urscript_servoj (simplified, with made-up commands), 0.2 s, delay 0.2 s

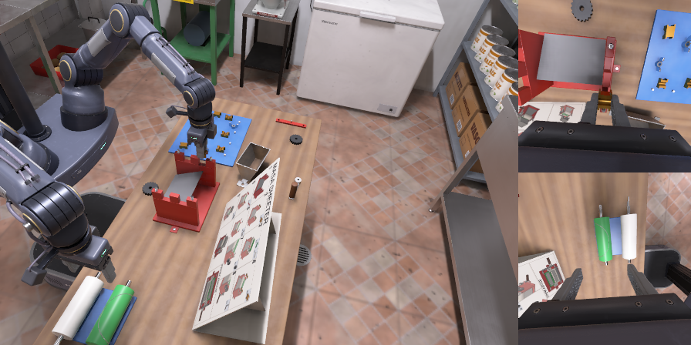R joints 16 32 -4 60 -17 82 -109, 530 -441 233, 0 0 -100, -100 -3 0, 75. L joints -21 52 -1 63 -19 73 30, 577 45 162, 0 0 -100, -5 100 0, 20. Torso joints 505. Base. Camera 908 -680 933, -13 67 -73, 96 27 8
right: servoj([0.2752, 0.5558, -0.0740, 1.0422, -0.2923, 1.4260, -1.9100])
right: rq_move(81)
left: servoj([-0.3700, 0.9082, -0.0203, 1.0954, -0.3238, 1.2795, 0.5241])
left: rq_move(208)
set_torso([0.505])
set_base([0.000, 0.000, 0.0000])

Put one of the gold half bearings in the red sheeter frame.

left: servoj([-0.3651, 0.9204, -0.0223, 1.1094, -0.3254, 1.2510, 0.5266])
left: rq_move(254)
set_base([0.000, 0.000, -0.0001])
